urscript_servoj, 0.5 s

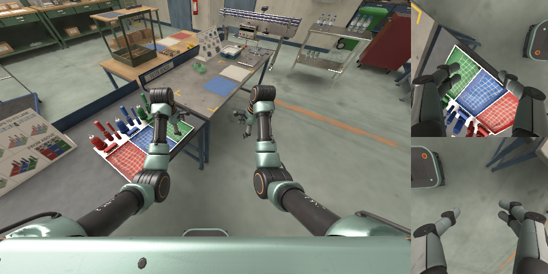R joints 36 -3 85 1 -113 2, 603 -198 233, 14 7 -99, 99 0 14, 70, tips 0 -44 146, 12 42 147, -12 42 146. L joints 35 -11 85 -4 -105 3, 623 134 232, 24 -13 -96, -97 0 -24, 69, tips 0 44 145, 12 -43 147, -12 -42 147. Torso joints 860. Base. Head 0 52. Camera 131 1 774, 61 0 -79, 0 -100 0
servoj([0.6267, -0.0610, 1.4913, 0.0188, -1.9758, 0.0383]) # right
rq_move(114) # right
set_thumb([0.000, -0.044, 0.146]) # right
set_index([0.012, 0.042, 0.147]) # right
set_middle([-0.012, 0.042, 0.146]) # right
servoj([0.6064, -0.2001, 1.4836, -0.0643, -1.8378, 0.0494]) # left
rq_move(115) # left
set_thumb([0.000, 0.044, 0.145]) # left
set_index([0.012, -0.043, 0.147]) # left
set_middle([-0.012, -0.042, 0.147]) # left
set_torso([0.860])
set_base([0.000, 0.000, 0.0000])
set_head([-0.0010, 0.9082])

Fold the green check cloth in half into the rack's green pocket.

servoj([0.6250, -0.0604, 1.4946, 0.0184, -1.9777, 0.0380]) # right
rq_move(113) # right
set_index([0.012, 0.043, 0.147]) # right
set_middle([-0.012, 0.043, 0.146]) # right
servoj([0.6050, -0.2015, 1.4867, -0.0645, -1.8396, 0.0491]) # left
set_base([0.000, -0.001, -0.0001])
set_head([-0.0009, 0.9104])
